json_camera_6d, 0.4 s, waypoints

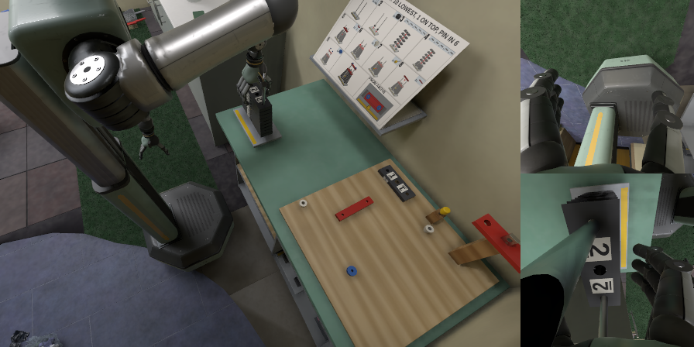R -22 -316 999, -2 51 86, -91 36 -23, 82, tips 0 -56 145, 23 44 147, 0 43 147, -23 43 147. L -635 -117 1485, -12 66 75, 97 -9 23, 126, tips 0 76 145, 23 -74 147, 0 -74 147, -23 -74 147. Base. Camera 1701, 2 -51 -86
{"right": {"position": [-0.022, -0.316, 0.999], "rotation": [0.425, 0.785, -0.450, -0.905, 0.357, -0.231], "gripper": 0.082, "thumb": [0.000, -0.056, 0.145], "index": [0.023, 0.044, 0.147], "middle": [0.000, 0.043, 0.147], "ring": [-0.023, 0.043, 0.147]}, "left": {"position": [-0.635, -0.117, 1.485], "rotation": [-0.221, -0.750, 0.624, 0.968, -0.092, 0.232], "gripper": 0.126, "thumb": [0.000, 0.076, 0.145], "index": [0.023, -0.074, 0.147], "middle": [0.000, -0.074, 0.147], "ring": [-0.023, -0.074, 0.147]}, "base": [0.000, 0.000, 0.000]}

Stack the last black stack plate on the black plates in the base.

{"right": {"position": [-0.022, -0.318, 0.997], "rotation": [0.425, 0.785, -0.450, -0.905, 0.357, -0.231], "gripper": 0.080, "thumb": [0.000, -0.053, 0.145], "index": [0.023, 0.046, 0.147], "middle": [0.000, 0.045, 0.147], "ring": [-0.023, 0.046, 0.147]}, "left": {"position": [-0.635, -0.117, 1.485], "rotation": [-0.221, -0.749, 0.624, 0.968, -0.092, 0.232], "gripper": 0.126, "thumb": [0.000, 0.076, 0.145], "index": [0.023, -0.074, 0.147], "middle": [0.000, -0.074, 0.147], "ring": [-0.023, -0.074, 0.147]}, "base": [0.000, 0.000, 0.000]}
